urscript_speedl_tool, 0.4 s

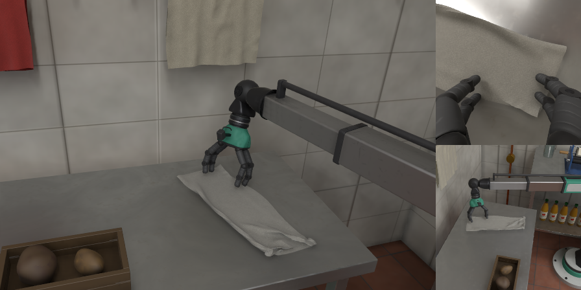R 53 609 999, -20 94 -28, -82 -1 58, 95, tips 18 -56 147, 18 55 147, -18 57 147, -18 -60 146. Camera 1350, 2 46 89, 100 -5 0

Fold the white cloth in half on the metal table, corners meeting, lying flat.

speedl(in_tool([0.015, 0.002, -0.040, -0.01, 0.00, 0.00]), a=5)
rq_move(62)
set_thumb([0.000, 0.000, 0.000])
set_index([0.000, 0.000, 0.000])
set_middle([0.000, 0.000, 0.000])
set_ring([0.000, 0.013, 0.001])
